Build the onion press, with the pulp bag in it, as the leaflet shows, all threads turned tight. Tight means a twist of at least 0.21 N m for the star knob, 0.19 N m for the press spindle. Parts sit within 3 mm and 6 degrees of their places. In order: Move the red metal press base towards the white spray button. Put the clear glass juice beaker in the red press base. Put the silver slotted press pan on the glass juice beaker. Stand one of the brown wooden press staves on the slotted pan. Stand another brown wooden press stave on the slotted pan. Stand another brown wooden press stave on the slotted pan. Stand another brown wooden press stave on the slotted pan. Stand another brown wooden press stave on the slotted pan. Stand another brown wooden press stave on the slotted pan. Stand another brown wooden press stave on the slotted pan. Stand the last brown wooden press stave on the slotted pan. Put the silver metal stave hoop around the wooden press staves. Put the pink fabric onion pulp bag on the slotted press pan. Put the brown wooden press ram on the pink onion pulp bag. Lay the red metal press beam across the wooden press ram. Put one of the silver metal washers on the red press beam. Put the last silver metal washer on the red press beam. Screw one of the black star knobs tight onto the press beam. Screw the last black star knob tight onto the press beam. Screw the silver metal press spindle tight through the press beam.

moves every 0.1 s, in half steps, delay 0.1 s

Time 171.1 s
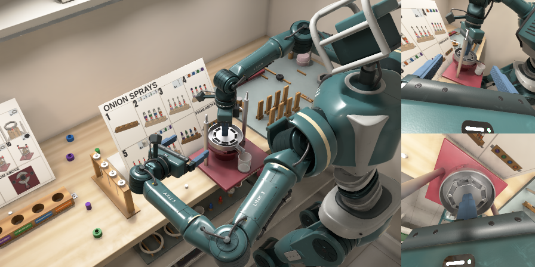C542 R513736513500600500509500600000e576667552 L486712476558520579581500441108e508702381

R503502500
hold
hold
hold
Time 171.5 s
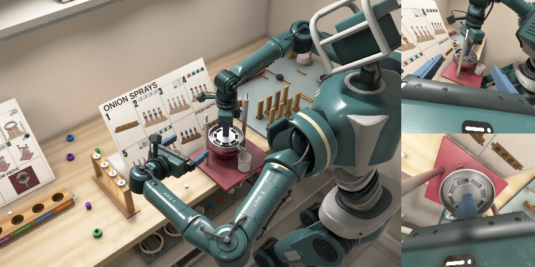C542 R513737513500600500509500600000e576667552 L485712476558520579581500441108e508702381

R500500500
R500502500502500501500
R500504500
R500504500502500501500
R501504498502500501500
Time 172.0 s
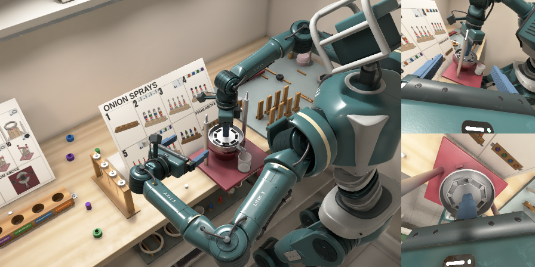C542 R513737513499600500509500600000e576667552 L485712476558520579581500441108e508702381

R501504498503500503500
hold
R501504498
hold
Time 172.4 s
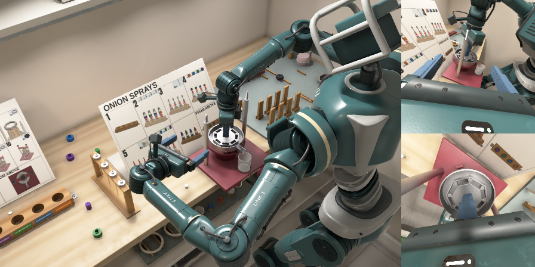C542 R513737513498600502509498600000e576666552 L486712476558520579581500441108e508702381

hold
R501484498500498500500
R501460498498496499514
R503440500498494499506
R506436499497494497505
R506430499497492497500
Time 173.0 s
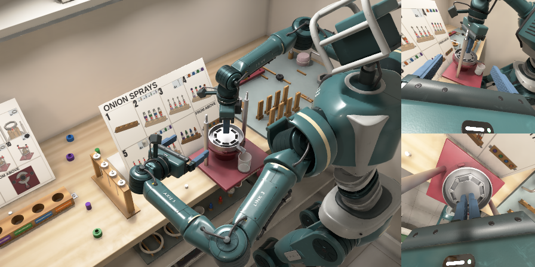C542 R513730513498600501507499600002e577663552 L486712476558520579581500441108e508702381

R507424501497490497510
R513420506498486499500
R518422510500482500507
R523430516501478498500
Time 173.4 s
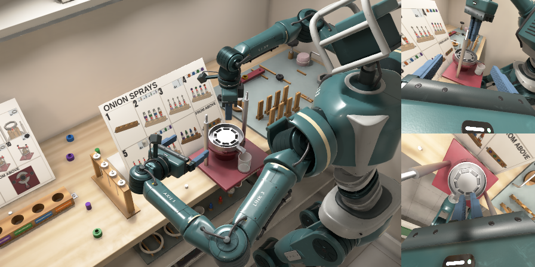C542 R516712514500600499497501600016e581655554 L485712476558520579581500441108e508702381

R531440522501478498500
R542454531500476500500
R548466539500472500504
R555478547498470499500
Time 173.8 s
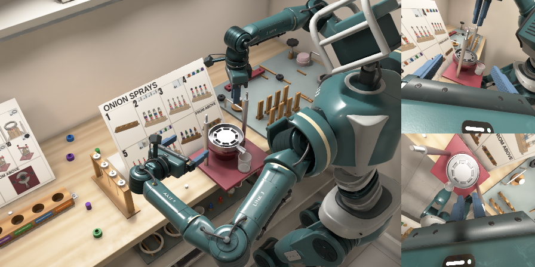C542 R523701519500600500480500598023e588650560 L485712476558520579581500441108e508702381

R559490548498472499500
R562502551500472500500
R561510552501470498503
R558518550501472498500
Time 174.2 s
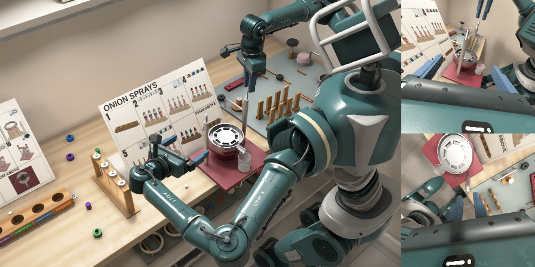C542 R536699529499600500460500591026e600651572 L485712476558520579581500441108e508702381

R553528546501476498500e554516541
R548540542500482500500
R545550539498486499500
R539560537498488499500
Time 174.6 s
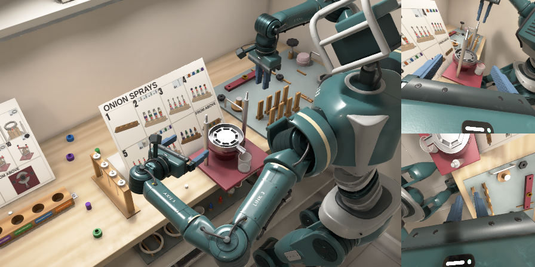C542 R547706539500600500445500584026e611656581 L486712476558520579581500441108e508702381

R536566535501488498500
R533568529501488498500
R527566524500490500500
R520566519500494500500
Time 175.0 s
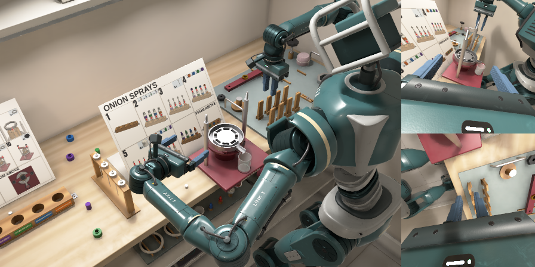C542 R554720546500600500438500578026e619665586 L485712476558520579581500441108e509702381

R517564517
R514558511
R509548508
R505530504e503508503
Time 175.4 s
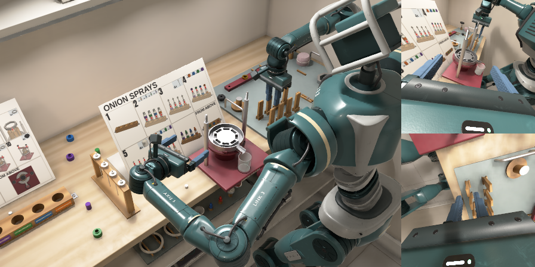C542 R557733549500600500437500577026e622671588 L485712476558520579581500441108e508702381

hold
hold
hold
R500504500500500500503
